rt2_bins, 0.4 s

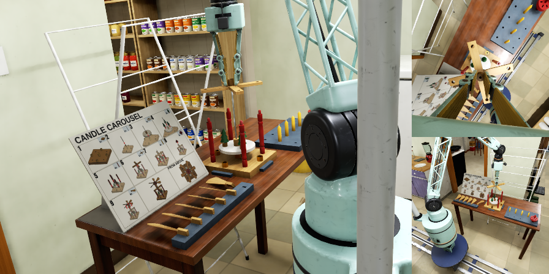R 440 -539 319, 0 0 -100, -99 -16 0, 21. Base. Camera -14 801 579, 37 -87 -31, -93 -36 -11

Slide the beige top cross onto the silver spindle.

0 129 129 121 128 128 128 255 128 128 128
